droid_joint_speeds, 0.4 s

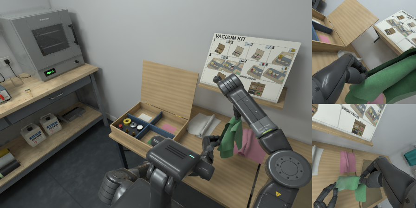R joints 136 7 -93 59 83 -106 79, 585 -66 365, 0 0 -100, 82 -57 0, 0, tips 14 39 126, 16 52 126, 7 45 63, -10 43 56, -22 42 51. L joints 56 6 -58 110 -33 -92 143, 588 -11 177, 88 -46 -14, -47 -89 0, 0, tips 14 -41 125, 20 -50 125, 2 -47 126, -12 -47 122, -27 -49 109. Torso joints 187. Base. Camera -95 -133 903, 62 50 -60, 59 -81 -6

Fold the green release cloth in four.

[0.00, 0.00, 0.00, 0.00, 0.00, 0.00, 0.00, 1.00, 0.000, 0.000, 0.000, 0.000, 0.000, 0.000, 0.000, 0.000, 0.000, 0.000, 0.000, 0.000, 0.000, 0.000, 0.000, 0.00, 0.00, 0.00, 0.00, 0.00, 0.00, 0.00, 1.00, 0.000, 0.000, 0.000, 0.000, 0.000, 0.000, 0.000, 0.000, 0.000, 0.000, 0.000, 0.000, 0.000, 0.000, 0.000, 0.000, 0.000, 0.000, 0.000]
